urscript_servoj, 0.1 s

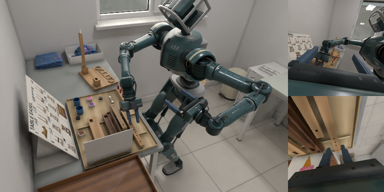R joints 86 -16 -97 56 -79 56 -22, 446 259 90, -1 49 -87, -100 -2 0, 32. L joints 86 114 -98 108 9 78 -104, 302 380 302, 34 -93 14, -94 -35 0, 110. Torso joints 354. Base. Camera 779 981 876, -37 -70 -61, -90 42 6
servoj([1.5017, -0.2875, -1.6881, 0.9784, -1.3815, 0.9721, -0.3868]) # right
rq_move(181) # right
servoj([1.4964, 1.9961, -1.7037, 1.8796, 0.1533, 1.3654, -1.8076]) # left
rq_move(0) # left
set_torso([0.354])
set_base([0.000, 0.000, 0.0000])

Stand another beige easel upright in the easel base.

servoj([1.4473, -0.3076, -1.7157, 0.9352, -1.4033, 0.9281, -0.4064]) # right
servoj([1.4965, 1.9960, -1.7045, 1.8792, 0.1538, 1.3662, -1.8083]) # left
